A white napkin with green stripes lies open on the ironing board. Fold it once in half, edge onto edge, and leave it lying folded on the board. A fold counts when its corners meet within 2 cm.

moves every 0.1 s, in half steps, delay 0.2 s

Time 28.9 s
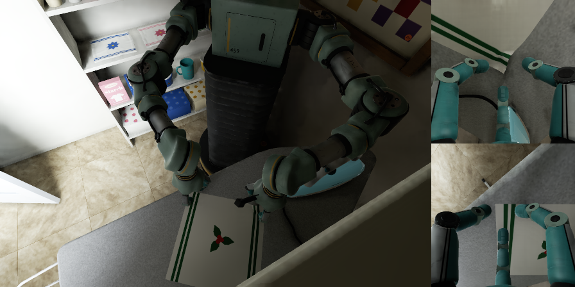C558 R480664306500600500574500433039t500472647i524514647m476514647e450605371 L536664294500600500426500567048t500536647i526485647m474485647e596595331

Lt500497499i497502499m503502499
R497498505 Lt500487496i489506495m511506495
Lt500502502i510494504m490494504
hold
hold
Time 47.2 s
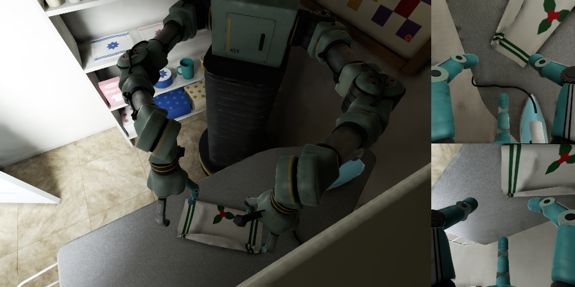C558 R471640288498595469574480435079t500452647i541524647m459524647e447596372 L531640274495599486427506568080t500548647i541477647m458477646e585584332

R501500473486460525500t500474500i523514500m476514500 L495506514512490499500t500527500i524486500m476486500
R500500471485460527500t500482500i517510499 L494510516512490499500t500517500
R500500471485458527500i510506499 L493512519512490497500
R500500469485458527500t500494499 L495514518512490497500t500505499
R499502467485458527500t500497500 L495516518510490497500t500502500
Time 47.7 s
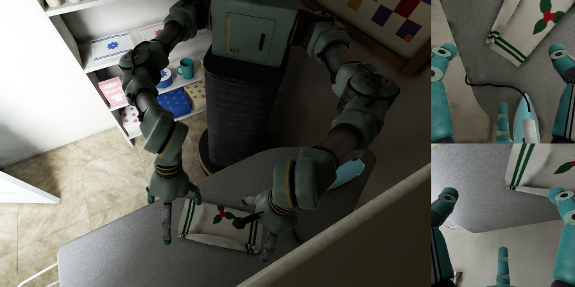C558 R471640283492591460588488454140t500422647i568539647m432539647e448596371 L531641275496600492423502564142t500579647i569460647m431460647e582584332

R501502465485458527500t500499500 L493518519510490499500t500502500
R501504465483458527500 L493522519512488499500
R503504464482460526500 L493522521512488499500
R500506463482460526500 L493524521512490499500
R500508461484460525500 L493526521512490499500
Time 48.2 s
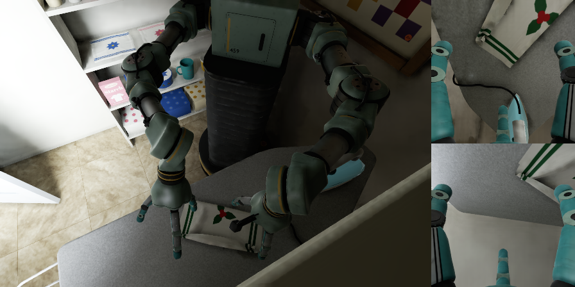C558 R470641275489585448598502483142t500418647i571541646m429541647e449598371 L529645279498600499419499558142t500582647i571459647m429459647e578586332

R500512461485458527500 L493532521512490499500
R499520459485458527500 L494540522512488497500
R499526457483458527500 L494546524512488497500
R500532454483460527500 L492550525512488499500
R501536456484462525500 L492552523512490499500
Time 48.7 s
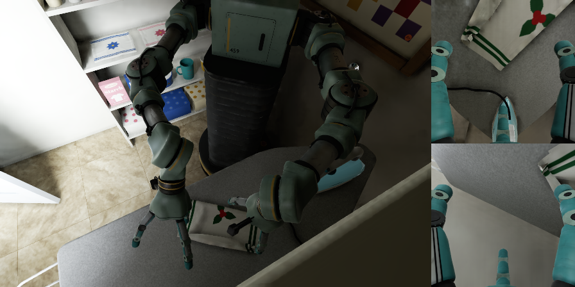C558 R471643266491577437597520510142t500418647i571541646m429541647e451602370 L528651282499600508415495552142t500582647i571459647m429459647e575590332

R500538469488472518500 L495550518
R498536486 L499546513506496498500
R499532502 L500536508502498499500
R497524513 L500528506
R497518519 L500518506
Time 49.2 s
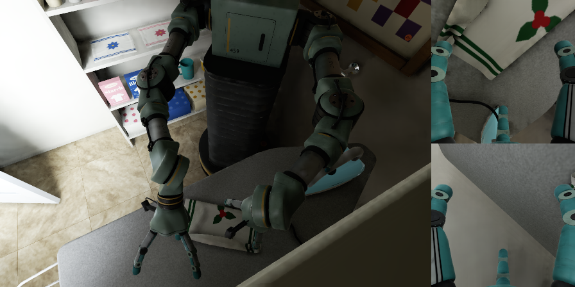C558 R471651257496570429589536530142t500418647i571541646m429541647e456608369 L527662285499599515411492546142t500582647i571459647m429459647e572597332

R495512520 L502512506
R497508519 L503506505
R495504518 L505502503
R495502518 L509500502
R493498521 L513498501
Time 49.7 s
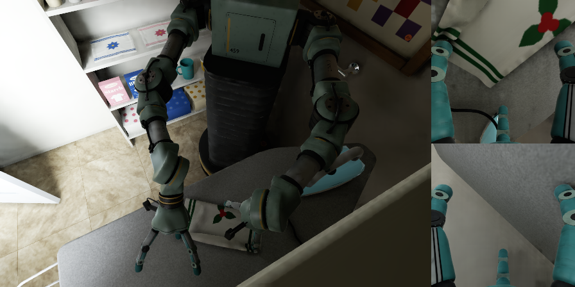C558 R470655259496569428588536530142t500418647i571541646m429541647e453611370 L527666285499599515411492545142t500582647i571459647m429459647e571600332

R491498521 L516498500
R491496521 L516496500
R496494516 L513494501
R497488511 L509490504
R498472507 L505474505
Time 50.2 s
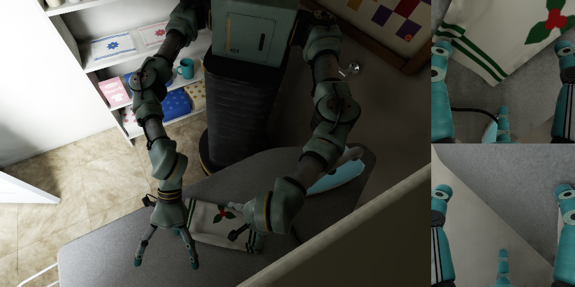C558 R469656262496569428588536530142t500418647i571541646m429541647e448612372 L529666284499599515411492545142t500582647i571459647m429459647e572600332

R500456508502500499500 L503458505
R503446520508500500500 L504438499494502500500
R506442536518500499500 L505426495488504501500
R508448552529500498500 L508422490482506501500
R508456562535500499500 L508422485480508501500
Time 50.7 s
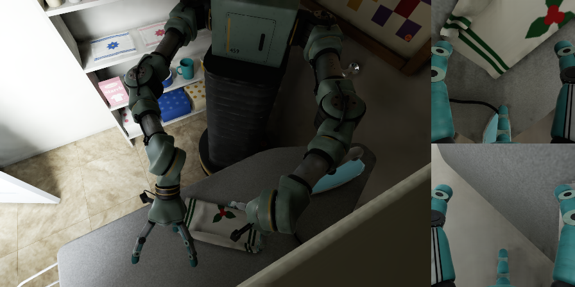C558 R468651264496570429588536530142t500418647i571541646m429541647e446609373 L530661284499599515411492546142t500582647i571459647m429459647e574596331

R510466568539500500500 L508428483478508502500
R510474568541500499500 L507436481478508502500
R510480568541500499500 L507446481478508502500
R509486566539500498500 L507456481478508502500
R507490550529500498500 L505470488484506502500
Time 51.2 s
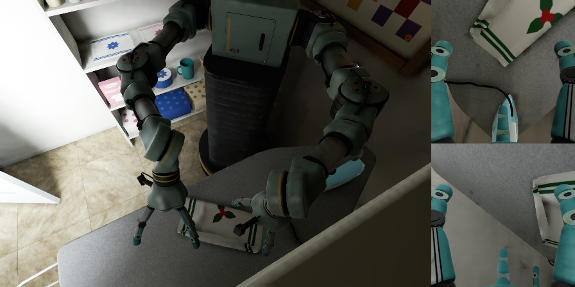C558 R470643275496584446589528537142t500418647i571541646m429541647e445597372 L531647280499600501414498550142t500582647i571459647m429459647e580587332

hold
hold
hold
hold
hold
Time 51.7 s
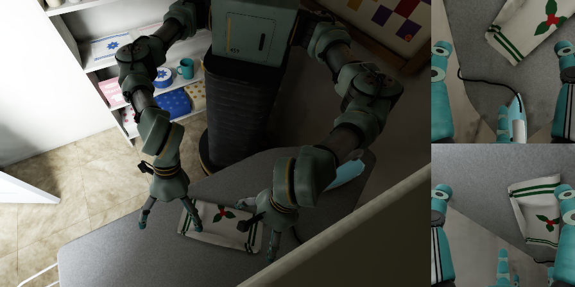C558 R471642284497592462589520541142t500418647i571541646m429541647e447592372 L532642277497600492416502554142t500582647i571459647m429459647e584584332

R504506476487500499500 L492520515510496499500
R507518450473500501500 L482544526520492499500
R511532427465500501500 L473570536528488497500
R509538419461500502500 L469580537530488496500
R509540425465500501500 L473580536526490497500
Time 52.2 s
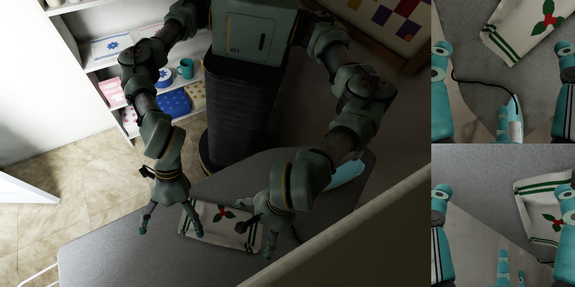C558 R472643279497589455589523540142t500418647i571541646m429541647e448594371 L531645279498600498414499551142t500582647i571459647m429459647e582585332

R508540438471500502500 L477574531520492499500
R506540461482500501500 L488562524512496499500
R504538482 L494552516
R501536498 L498540509
R501530502 L500532506
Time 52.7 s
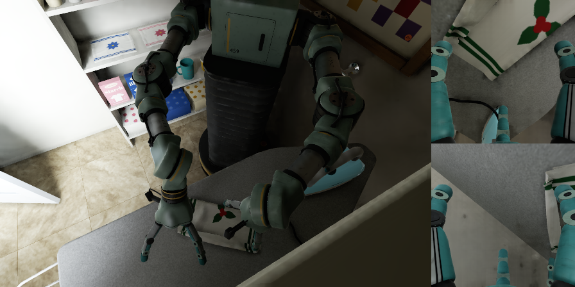C558 R473652265496579439589531535142t500418647i571541646m429541647e455604369 L526661284499599513411493546142t500582647i571459647m429459647e572595332

R499522504 L499522504
R499514504 L501516504
hold
R500502506 L503502505
L507500504
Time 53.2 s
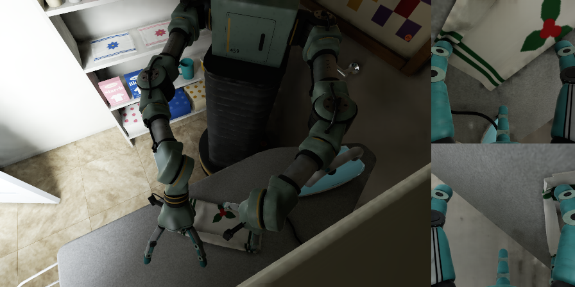C558 R473657264496579439589531534142t500418647i571541646m429541647e456608369 L526667285499599513411493546142t500582647i571459647m429459647e570599332

L513500503
L516500500
L518498499i500499500
L516498500i499499499
hold
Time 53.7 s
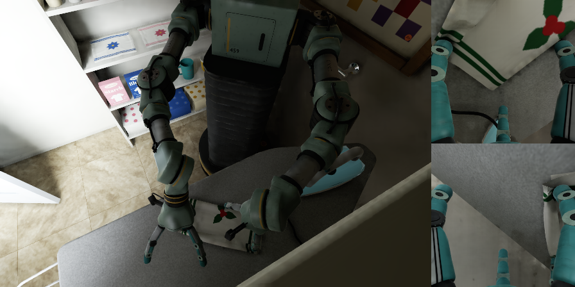C558 R473658264496579439589531534142t500418647i570541647m429541647e456608369 L527667284499599513411493546142t500582647i572460647m429459647e572600332

R499494504i502500500 L507492502
R499486504 L503484505i499498500
R499470504 L502468506
R498452509500500500500 L502450506i500500501
R497436526508500500500i499500500 L504428501494502502500
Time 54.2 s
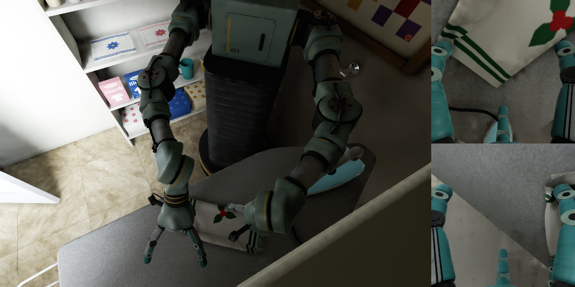C558 R473657264496579439589531535142t500418647i572541647m429541647e456608369 L529666283499599513411493546142t500582647i571459646m429459647e573599331

R493428550516500500500 L507412496488504501500e517456502
R489428573527500499500 L512402491480506501500e529454498
R485434591535500499500 L515398486476508502500e536450503
R482446600541500497500 L516404481472510503500
R482458600541500497500 L516418481472512503500
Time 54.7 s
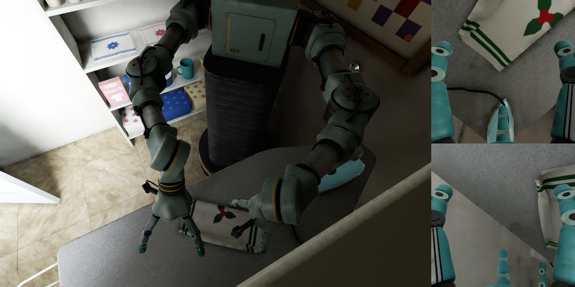C558 R472645271496584446589528537142t500418647i571541647m429541647e451600370 L530652282499600506412496548142t500582647i571459647m429459647e577591331

R487472576531500498500 L511444489480508501500
R494486545518500499500
hold
L501496502498502501500
hold
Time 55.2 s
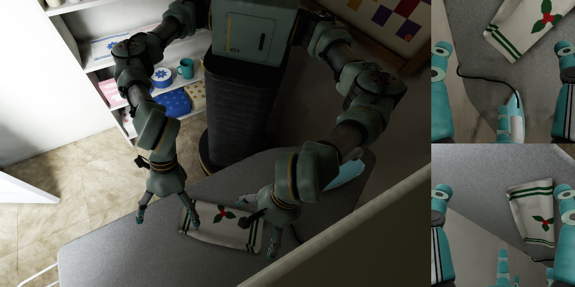C558 R470639287497593465589518542142t500418647i571541647m429541647e444590373 L532639278497600492415502553142t500582647i571459647m429459647e585583332

hold
hold
R503502479487500499500
R503510451473500501500
R505522428463500502500
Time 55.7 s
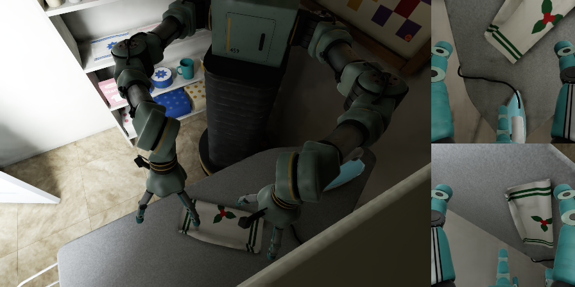C558 R470639287497594465589518542142t500418647i571541647m429541647e445590373 L533639278497600491416502554142t500582647i571459647m429459647e586583332

R505526418459500501500
R506532415461500500500
R507532417463500502500
R505532426468500503500
R504532439473500501500
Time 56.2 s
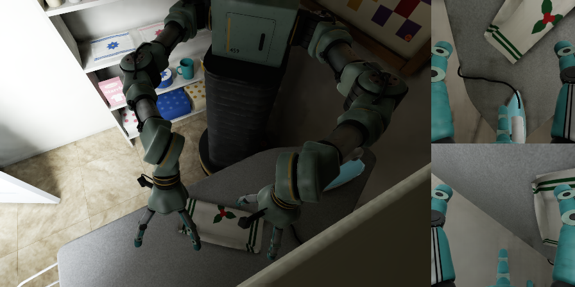C558 R471644271497583445589528537142t500418647i571541647m429541647e448597371 L532639278497600492416502554142t500582647i571459647m429459647e586583332

R500534463482500501500
R500536484
R496534499
R496532507
R495526512
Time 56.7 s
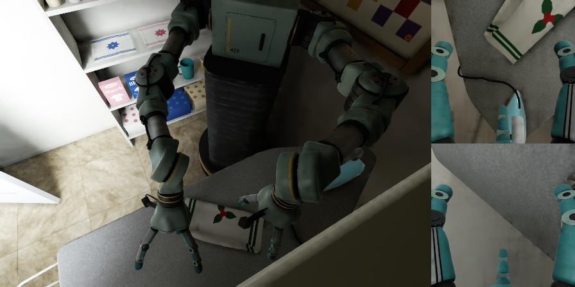C558 R471651260496575434588534532142t500418647i571541647m429541647e456606369 L533639278497600491416502554142t500582647i571459647m429459647e586583332

R495520512
R497512511
R496506509
hold
R496498507
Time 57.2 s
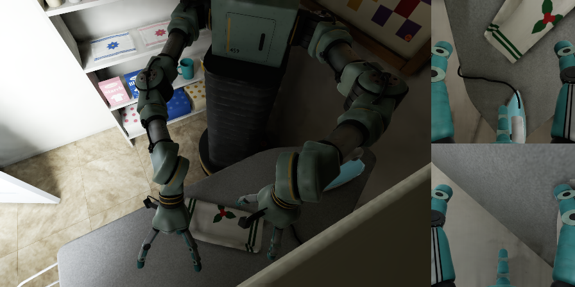C558 R470656261496574433589534532142t500418647i571541647m429541647e454609370 L533639278497600491416502554142t500582647i571459647m429459647e586583332

R498494507
R498486507
R500470506
R500454508
R500444523506500500500
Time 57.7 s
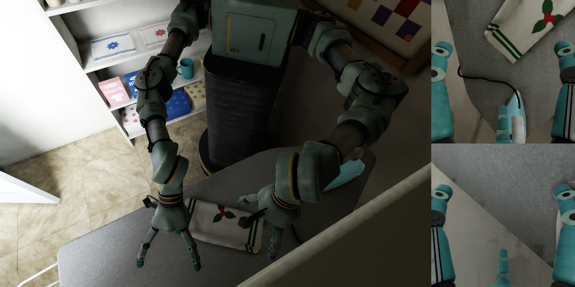C558 R470656262496574433589534532142t500418647i570541647m429541647e454610370 L533639278497600492416502554142t500582647i571459647m429459647e586583332

R498440540515500500500
R500440560525500500500
R499446573531500498500
R499454581537500498500
R498460585539500498500
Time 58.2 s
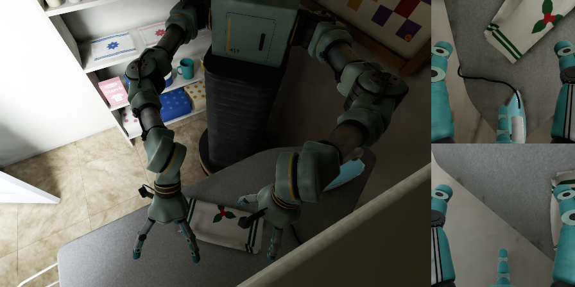C558 R470646268496580440589531534142t500418647i570541647m429541647e450602371 L532639278497600492416502554142t500582647i571459647m429459647e586583332

R499468587539500498500
R500476583537500498500
R500486562529500498500
hold
R500496516
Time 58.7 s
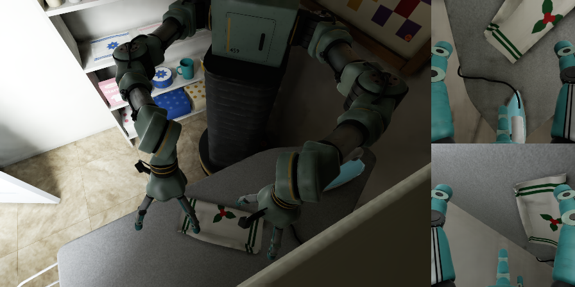C558 R470640284497592461589520541142t500418647i571541647m429541647e445591373 L532639278497600491416502554142t500582647i571459647m429459647e586583332

hold
hold
hold
hold
hold
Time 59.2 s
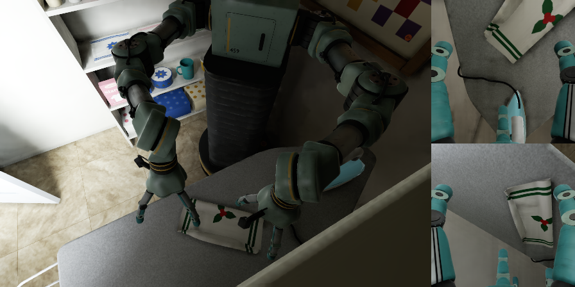C558 R470639287497594466589518542142t500418647i571541647m429541647e445589373 L532639278497600492416502554142t500582647i571459647m429459647e586583332

hold
hold
hold
hold
hold
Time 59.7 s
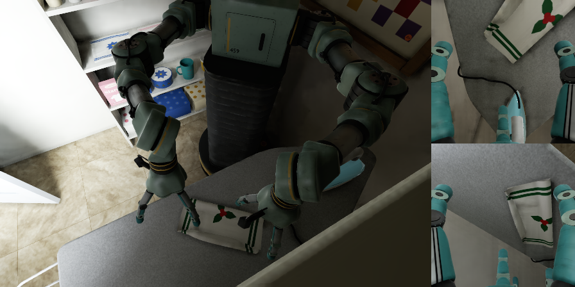C558 R470639287497594466589518542142t500418647i571541647m429541647e445589373 L532639278497600491416502554142t500582647i571459647m429459647e586583332

done
